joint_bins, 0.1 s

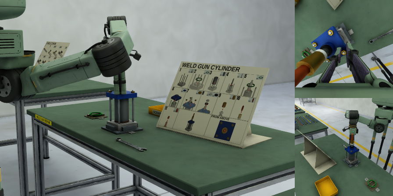R joints 62 103 -67 119 -70 94 94, 636 26 173, 11 10 -99, -53 -84 -14, 13. Torso joints 570. Base. Camera -196 -1355 408, 56 81 -17, 82 -57 0

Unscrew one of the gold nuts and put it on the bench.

125 123 131 127 125 134 88 21 128 128 128 128
